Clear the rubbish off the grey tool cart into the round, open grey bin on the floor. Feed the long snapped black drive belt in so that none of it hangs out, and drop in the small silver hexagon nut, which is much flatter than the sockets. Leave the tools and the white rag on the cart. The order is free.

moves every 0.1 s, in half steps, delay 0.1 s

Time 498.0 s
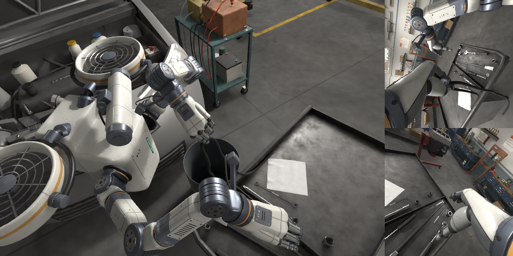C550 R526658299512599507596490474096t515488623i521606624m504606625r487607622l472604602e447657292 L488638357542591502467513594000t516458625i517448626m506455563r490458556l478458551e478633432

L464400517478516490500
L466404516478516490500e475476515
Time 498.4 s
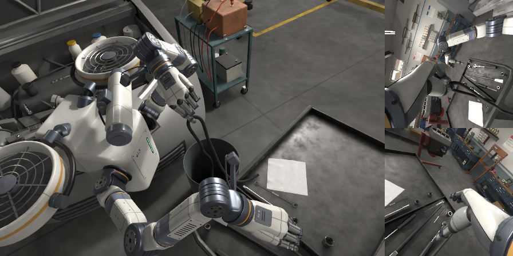C550 R526658299512599507596490474096t515488623i521606624m504606625r487607622l472604602e447657292 L480616359547586480481532593000t516458625i517448626m506455563r490457556l478458551e473629435

L466404516478516490500e478482500
L469410512477514491500e479482494
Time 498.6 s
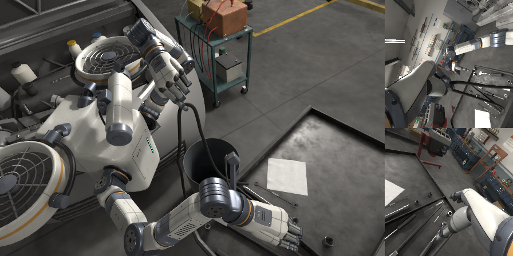C550 R526658299512599507596490474096t515488623i521606624m504606625r487607622l472604602e447657292 L477605361549582470488540591000t516458625i517448626m506455563r490457556l478458551e470626435

L475426511481512492500
L482446509487510493500
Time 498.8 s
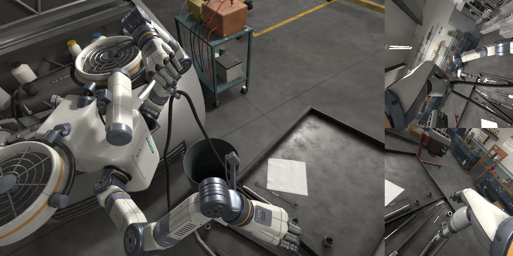C550 R526658299512599507596490474096t515488623i521606624m504606625r487607622l472604602e447657292 L474597362550578462494547588000t516458625i517448626m506455563r490457556l478458551e468625435

L489466506491506496500
hold
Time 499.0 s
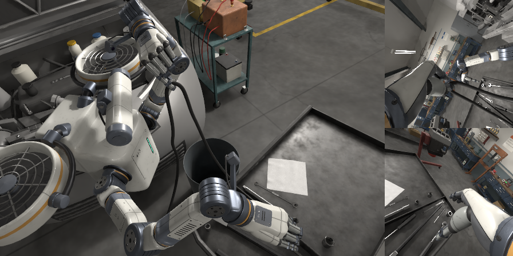C550 R526658299512599507596490474096t515488623i521606624m504606625r487607622l472604602e447657292 L473593362550576458497550586000t516458625i517448626m506455563r490457556l478458551e466624434

hold
hold
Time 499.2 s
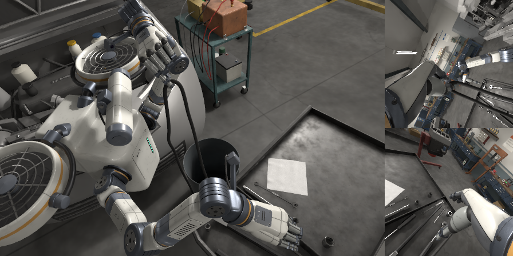C550 R526658299512599507596490474096t515488623i521606624m504606625r487607622l472604602e447657292 L473592362550575457497551586000t516458625i517448626m506455563r490457556l478458551e466624435

hold
hold
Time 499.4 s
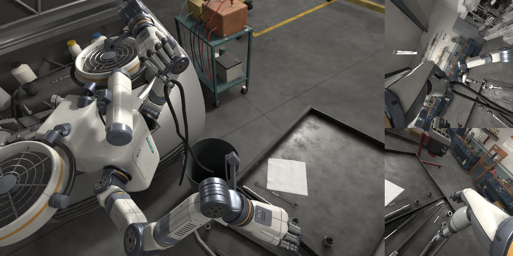C550 R526658299512599507596490474096t515488623i521606624m504606625r487607622l472604602e447657292 L473592362550575457497551586000t516458625i517448626m506455563r490457556l478458551e466624435

hold
hold
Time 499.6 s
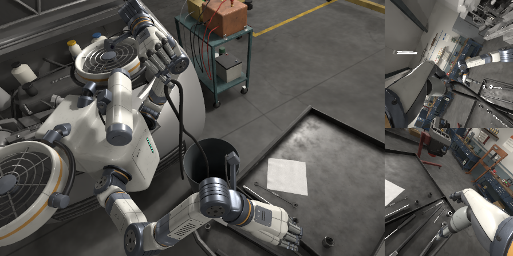C550 R526658299512599507596490474096t515488623i521606624m504606625r487607622l472604602e447657292 L473592362550575457497551586000t516458625i517448626m506455563r490457556l478458551e466624435

hold
hold
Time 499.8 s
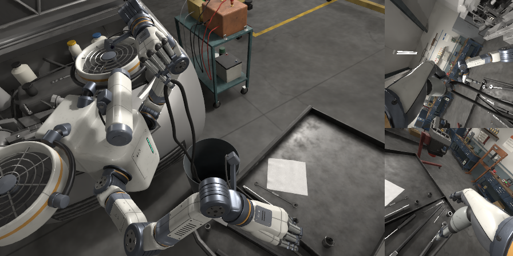C550 R526658299512599507596490474096t515488623i521606624m504606625r487607622l472604602e447657292 L473593362550576457497551586000t516458625i517448626m506455563r490457556l478458551e466624435

hold
hold
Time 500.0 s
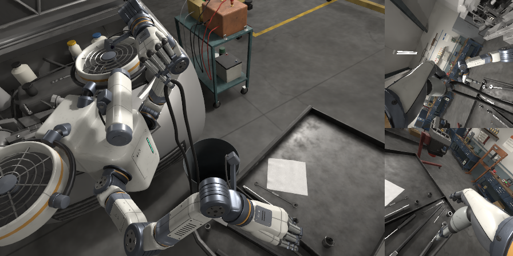C550 R526658299512599507596490474096t515488623i521606624m504606625r487607622l472604602e447657292 L473593362550576457497551586000t516458625i517448626m506455563r490457556l478458551e466624435

hold
hold
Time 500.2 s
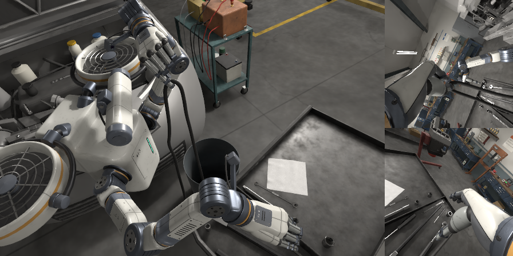C550 R526658299512599507596490474096t515488623i521606624m504606625r487607622l472604602e447657292 L473593362550576457497551586000t516458624i517448626m506455563r490457556l478458551e466624435

hold
hold
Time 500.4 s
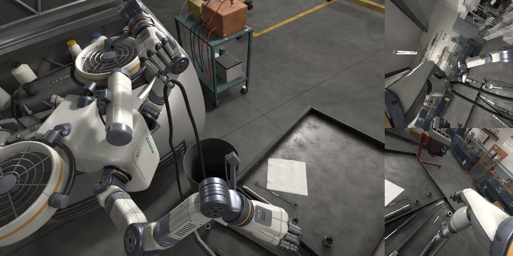C550 R526658299512599507596490474096t515488623i521606624m504606625r487607622l472604602e447657292 L473593362550576457497551586000t516458624i517448626m506455563r490457556l478458551e466624435

hold
hold
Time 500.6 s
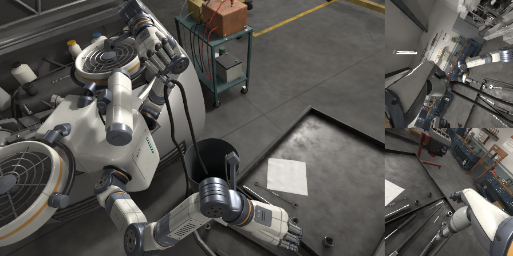C550 R526658299512599507596490474096t515488623i521606624m504606625r487607622l472604602e447657292 L473593362550576457497551586000t516458624i517448626m506455563r490457556l478458551e466624435

hold
hold
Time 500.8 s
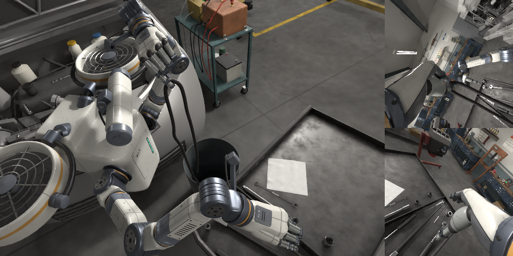C550 R526658299512599507596490474096t515488623i521606624m504606625r487607622l472604602e447657292 L473593362550576457497551586000t516458624i517448626m506455563r490457556l478458551e466624435

hold
hold
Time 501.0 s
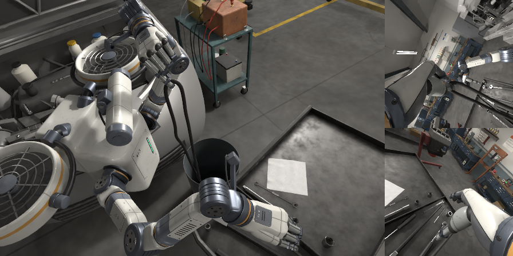C550 R526658299512599507596490474096t515488623i521606624m504606625r487607622l472604602e447657292 L473593362550576457497551586000t516458624i517448626m506455563r490457556l478458551e466624435

hold
hold
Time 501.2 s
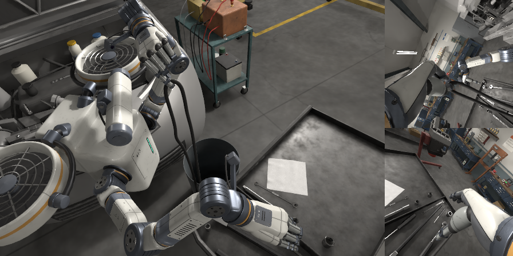C550 R526658299512599507596490474096t515488623i521606624m504606625r487607622l472604602e447657292 L473593362550576457497551586000t516458624i517448626m506455563r490457556l478458551e466624435

hold
hold
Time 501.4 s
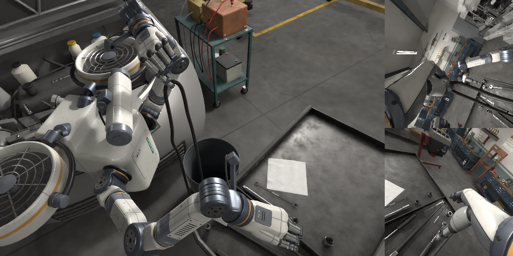C550 R526658299512599507596490474096t515488623i521606624m504606625r487607622l472604602e447657292 L473593362550576457497551586000t516458624i517448626m506455563r490457556l478458551e466624435

hold
hold
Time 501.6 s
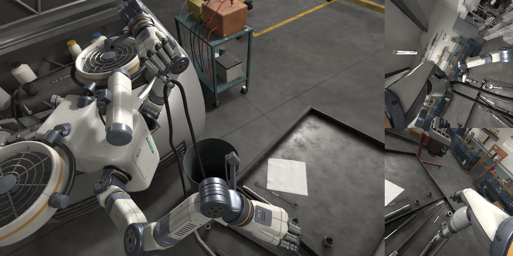C550 R526658299512599507596490474096t515488623i521606624m504606625r487607622l472604602e447657292 L473593362550576457497551586000t516458624i517448626m506455563r490457556l478458551e466624435

hold
hold
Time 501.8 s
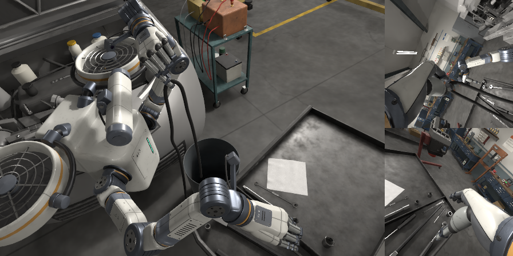C550 R526658299512599507596490474096t515488623i521606624m504606625r487607622l472604602e447657292 L473593362550576457497551586000t516458624i517448626m506455563r490457556l478458551e466624435

hold
hold
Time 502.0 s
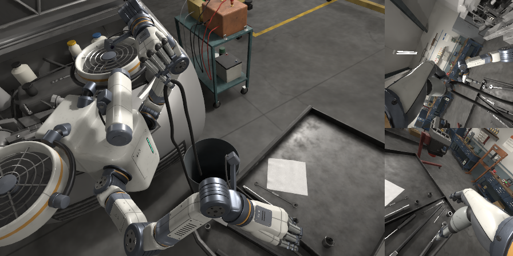C550 R526658299512599507596490474096t515488623i521606624m504606625r487607622l472604602e447657292 L473593362550576457497551586000t516458624i517448626m506455563r490457556l478458551e466624435

hold
hold
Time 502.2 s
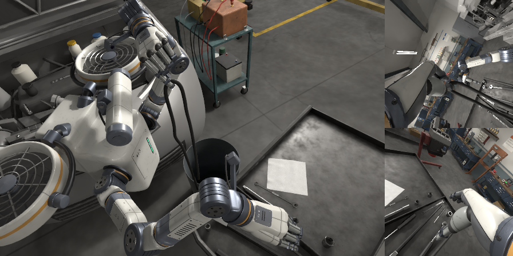C550 R526658299512599507596490474096t515488623i521606624m504606625r487607622l472604602e447657292 L473593362550576457497551586000t516458624i517448626m506455563r490457556l478458551e466624435

hold
hold
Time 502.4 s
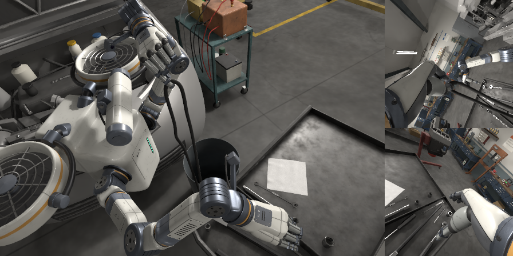C550 R526658299512599507596490474096t515488623i521606624m504606625r487607622l472604602e447657292 L473593362550576457497551586000t516458624i517448626m506455563r490457556l478458551e466624435

hold
hold
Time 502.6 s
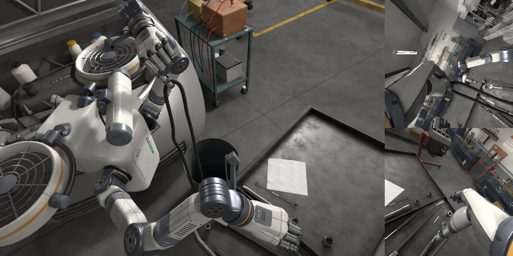C550 R526658299512599507596490474096t515488623i521606624m504606625r487607622l472604602e447657292 L473593362550576457497551586000t516458624i517448626m506455563r490457556l478458551e466624435

hold
hold
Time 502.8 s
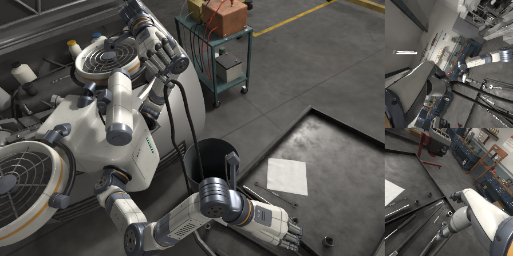C550 R526658299512599507596490474096t515488623i521606624m504606625r487607622l472604602e447657292 L473593362550576457497551586000t516458624i517448626m506455563r490457556l478458551e466624435

hold
hold
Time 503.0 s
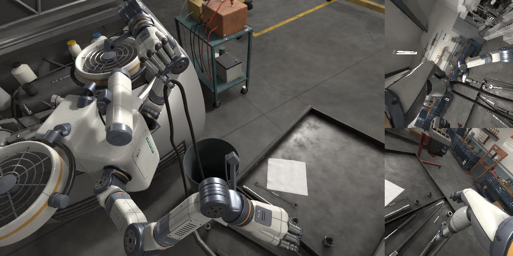C550 R526658299512599507596490474096t515488623i521606624m504606625r487607622l472604602e447657292 L473593362550576457497551586000t516458624i517448626m506455563r490457556l478458551e466624435

hold
hold
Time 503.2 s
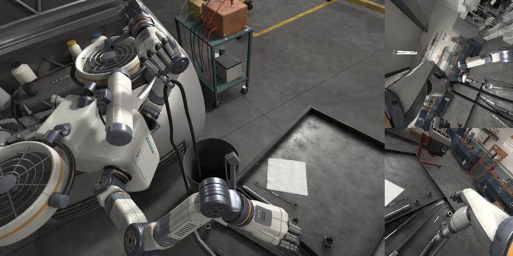C550 R526658299512599507596490474096t515488623i521606624m504606625r487607622l472604602e447657292 L473593362550576457497551586000t516458624i517448626m506455563r490457556l478458551e466624435

hold
hold
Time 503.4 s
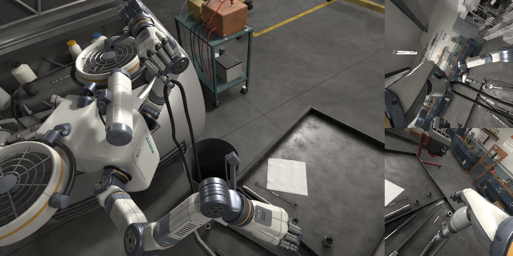C550 R526658299512599507596490474096t515488623i521606624m504606625r487607622l472604602e447657292 L473593362550576457497551586000t516458624i517448626m506455563r490457556l478458551e466624435

hold
hold
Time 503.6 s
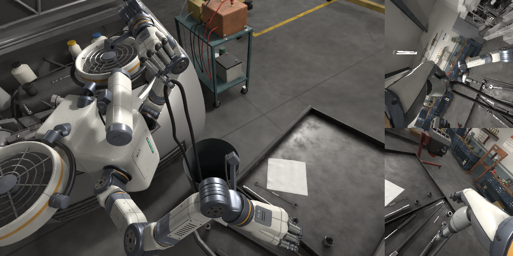C550 R526658299512599507596490474096t515488623i521606624m504606625r487607622l472604602e447657292 L473593362550576457497551586000t516458624i517448626m506455563r490457556l478458551e466624435

hold
hold
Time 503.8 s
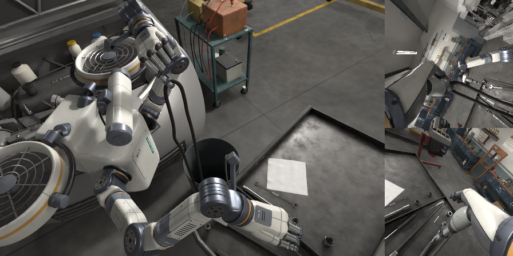C550 R526658299512599507596490474096t515488623i521606624m504606625r487607622l472604602e447657292 L473593362550576457497551586000t516458624i517448625m506455563r490457556l478458551e466624435

hold
hold
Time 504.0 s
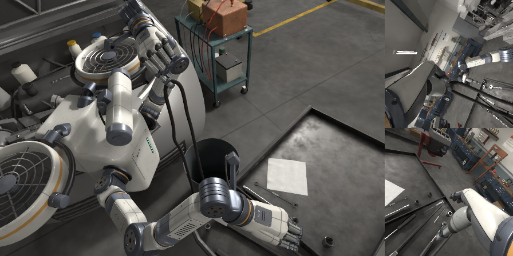C550 R526658299512599507596490474096t515488623i521606624m504606625r487607622l472604602e447657292 L473593362550576457497551586000t516458624i517448625m506455563r490457556l478458551e466624435

hold
hold
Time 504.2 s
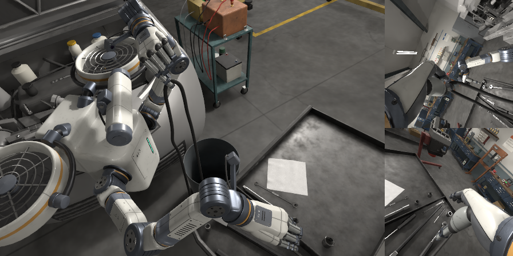C550 R526658299512599507596490474096t515488623i521606624m504606625r487607622l472604602e447657292 L473593362550576457497551586000t516458624i517448625m506455563r490457556l478458551e466624435

hold
hold
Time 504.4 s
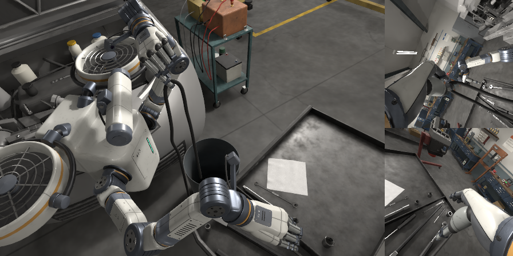C550 R526658299512599507596490474096t515488623i521606624m504606625r487607622l472604602e447657292 L473593362550576457497551586000t516458624i517448625m506455563r490457556l478458551e466624435

hold
hold
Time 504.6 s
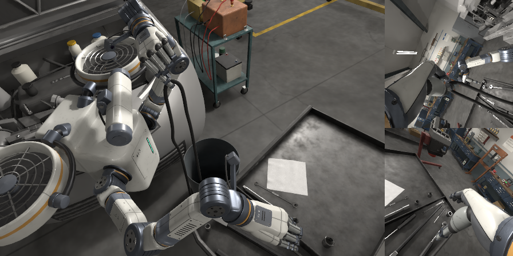C550 R526658299512599507596490474096t515488623i521606624m504606625r487607622l472604602e447657292 L473593362550576457497551586000t516458624i517448625m506455563r490457556l478458551e466624435

hold
hold
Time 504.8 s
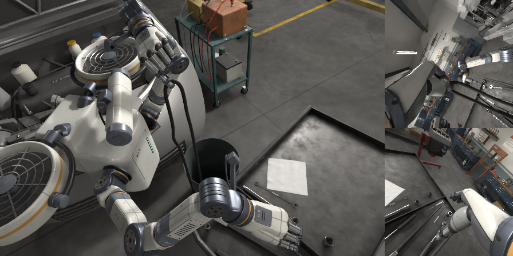C550 R526658299512599507596490474096t515488623i521606624m504606625r487607622l472604602e447657292 L473593362550576457497551586000t516458624i517448625m506455563r490457556l478458551e466624435

Li510543470
hold
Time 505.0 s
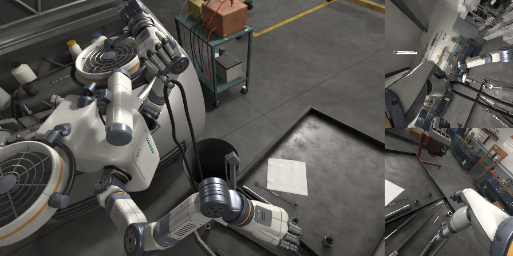C550 R526658299512599507596490474096t515488623i521606624m504606625r487607622l472604602e447657292 L473593362550576457497551586000t516458624i517448625m506455563r490457556l478458551e466624435

hold
hold
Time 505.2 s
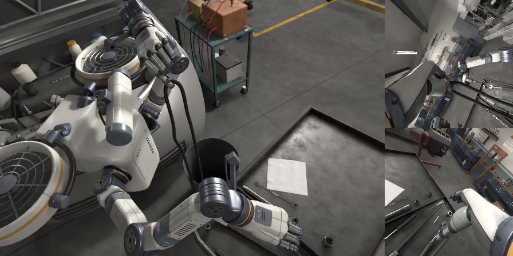C550 R526658299512599507596490474096t515488623i521606624m504606625r487607622l472604602e447657292 L473593362550576457497551586000t516458624i517448626m506455563r490457556l478458551e466624435

hold
hold
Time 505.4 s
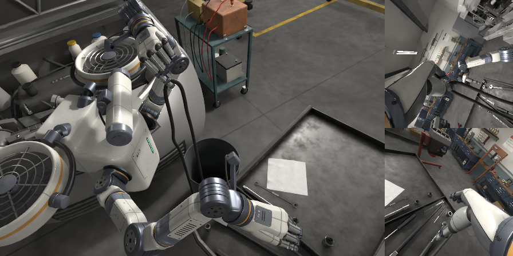C550 R526658299512599507596490474096t515488623i521606624m504606625r487607622l472604602e447657292 L473593362550576457497551586000t516458624i517448625m506455563r490457556l478458551e466624435

hold
hold
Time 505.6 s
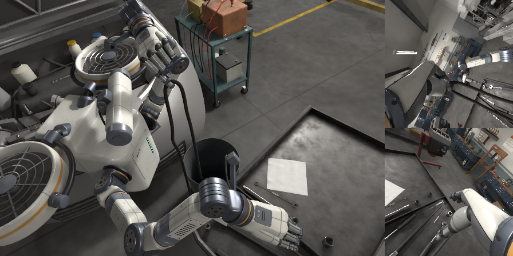C550 R526658299512599507596490474096t515488623i521606624m504606625r487607622l472604602e447657292 L473593362550576457497551586000t516458624i517448625m506455563r490457556l478458551e466624435

hold
hold
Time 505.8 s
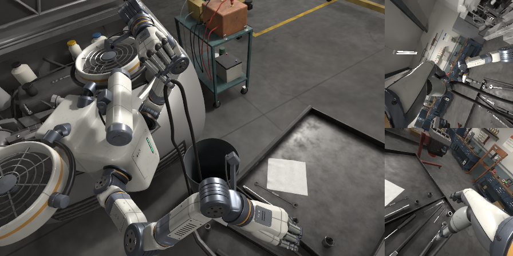C550 R526658299512599507596490474096t515488623i521606624m504606625r487607622l472604602e447657292 L473593362550576457497551586000t516458624i517448625m506455563r490457556l478458551e466624435

L501504516
L505512538498498498500
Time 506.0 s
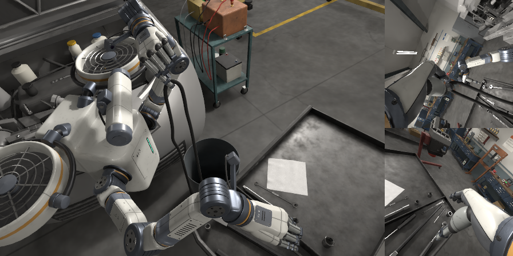C550 R526658298512599507596490474096t515488623i521606624m504606625r487607622l472604602e447657292 L473593363550576457497551586000t516458624i517448625m506455563r490457556l478458551e467624436

L509518559496496499500
L510522573496496499500
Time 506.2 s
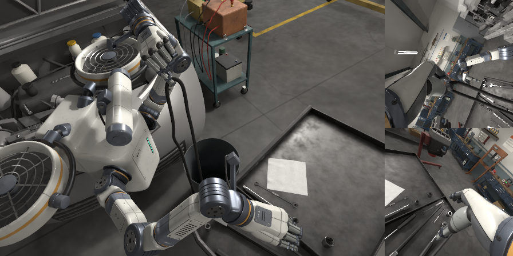C550 R526658299512599507596490474096t515488623i521606624m504606625r487607622l472604602e447657292 L474595370551574457496552585000t516458624i517448625m506455563r490457556l478458551e469627441

L513526590496494499500
L514532605494492499500
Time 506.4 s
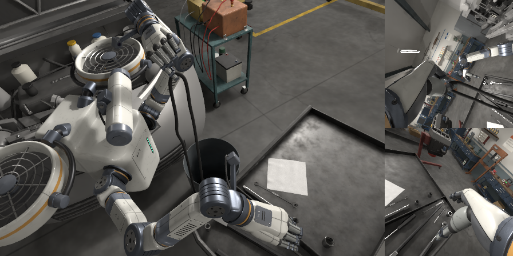C550 R526658298512599507596490474096t515488623i521606624m504606625r487607622l472604602e447657292 L475598379552573457494553584000t516458624i517448625m506455563r490457556l478458551e471631448

L517536613494492499500e507554587
L516536615496492499500e498558585
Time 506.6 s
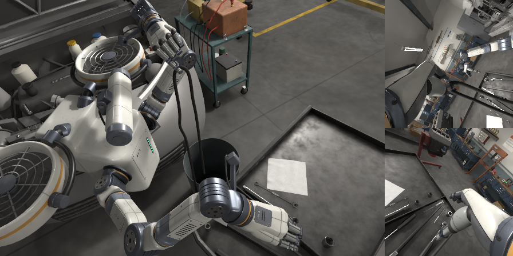C550 R526658299512599507596490474096t515488623i521606624m504606625r487607622l472604602e447657292 L477602391554572456492556583000t516457624i517448625m506455563r490457556l478458551e473637457

L516536615496492499500
L516536615494492499500
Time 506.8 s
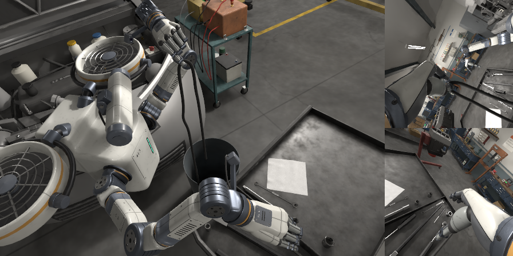C550 R526658299512599507596490474096t515488623i521606624m504606625r487607622l472604602e447657292 L478604401556571457491557581000t516457624i517448625m506455563r490457556l478458551e472640462

L516536615494492499500
L516538615496492499500
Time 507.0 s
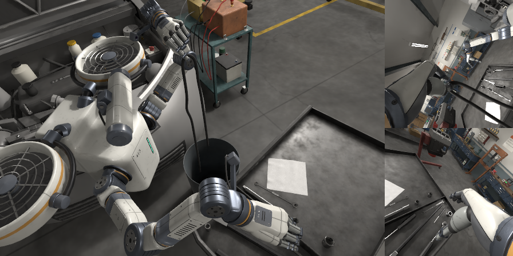C550 R526658299512599507596490474096t515488623i521606624m504606625r487607622l472604602e447657292 L480608413558569456489560579000t516457624i517448625m506455563r490457556l478458551e471647470

L517542613496492499500
L517548611498492502500e454566560
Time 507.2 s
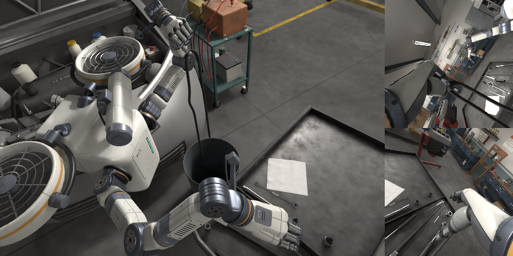C550 R526658299512599507596490474096t515488623i521606624m504606625r487607622l472604602e447657292 L483614429559568457486562578000t516457624i517448625m506455563r490457556l478458551e467658480

L517560601501494506500
L515576591504494509500
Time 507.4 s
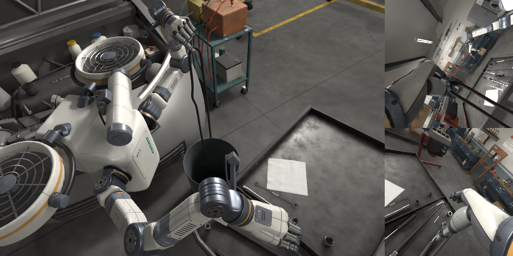C550 R526658299512599507596490474096t515488623i521606624m504606625r487607622l472604602e447657292 L484618437560568458484562577000t516457624i517448625m506455563r490457556l478458551e464662484

L513592570509496516500
L510604551512496521500
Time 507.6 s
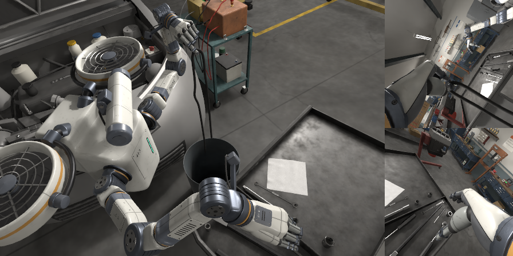C550 R526658299512599507596490474096t515488623i521606624m504606625r487607622l472604602e447657292 L486630448556573461479558579000t516458624i517448625m506455563r490457556l478458551e451673492

L508610530516498523500e388536529
L507616516517500528500e409526515
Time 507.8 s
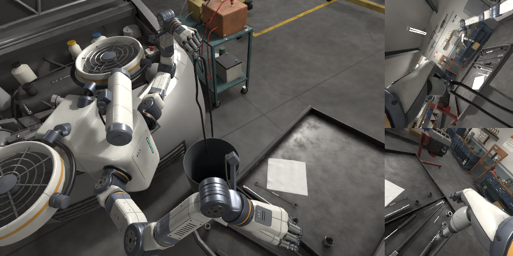C550 R526658299512599507596490474096t515488623i521606624m504606625r487607622l472604602e447657292 L486642452549580466473552581000t515458624i517448625m506455563r490457556l478458551e438678496

L507620503519502530500
L508622500519502530500
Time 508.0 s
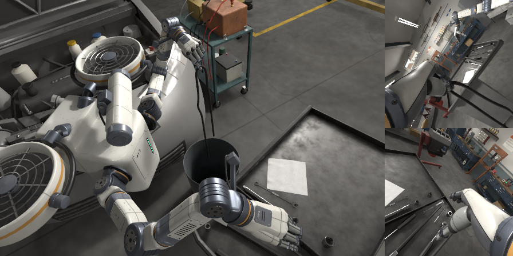C550 R526658299512599507596490474096t515488623i521606624m504606625r487607622l472604602e447657292 L487656453540587471469543585000t515458624i517448625m506455563r490457556l478458551e430680496

L507618497519502530500
L507620497519502530500
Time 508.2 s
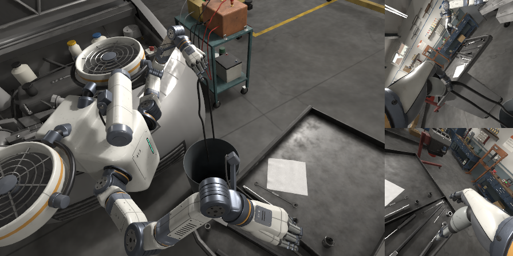C550 R526658299512599507596490474096t515488623i521606624m504606625r487607622l472604602e447657292 L487669453530593476465533588000t515458624i517448625m506455563r490457556l478458551e424681496

L507620497521502531500
L507618497519502528500
